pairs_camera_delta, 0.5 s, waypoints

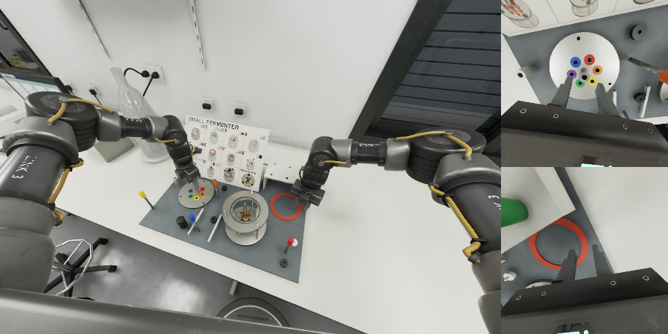R 214 161 697, 0 70 72, 84 39 -38, 30. L -261 75 754, 0 70 72, 76 47 -45, 44. Base. Camera 684, 0 -70 -72

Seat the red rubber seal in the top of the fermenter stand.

R: position x=+0 y=+21 z=+22 rotation rx=+0.1 ry=+0.0 rz=-0.1 | L: position x=+0 y=+0 z=+0 | base forward=+0 left=+0 turn_left=-0.1
